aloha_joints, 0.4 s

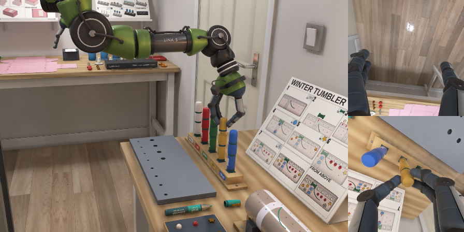R joints 4 14 76 -28 -71 -120, 584 -285 150, -4 11 -99, -53 84 11, 14, tips 0 -16 144, 12 16 146, -12 15 146. L joints 65 32 64 -38 -110 -74, 253 741 238, 0 0 -100, -100 0 0, 126, tips 0 75 145, 12 -74 147, -12 -74 147. Torso joints 841. Base. Camera 72 -1178 519, 34 88 -33, 93 -36 2
[1.135, 0.551, 1.116, -0.669, -1.922, -1.290, 1.00, 0.000, 0.075, 0.145, 0.012, -0.074, 0.147, -0.012, -0.074, 0.147, 0.064, 0.253, 1.331, -0.483, -1.233, -2.102, 0.11, 0.000, -0.016, 0.144, 0.012, 0.016, 0.146, -0.012, 0.015, 0.146, 0.841, 0.000, 0.000, 0.000]

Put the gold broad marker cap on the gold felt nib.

[1.135, 0.551, 1.116, -0.669, -1.922, -1.290, 1.00, 0.000, 0.075, 0.145, 0.012, -0.074, 0.147, -0.012, -0.074, 0.147, 0.064, 0.255, 1.309, -0.486, -1.214, -2.092, 0.00, 0.000, -0.005, 0.141, 0.012, 0.006, 0.143, -0.012, 0.007, 0.143, 0.841, 0.000, 0.000, 0.000]
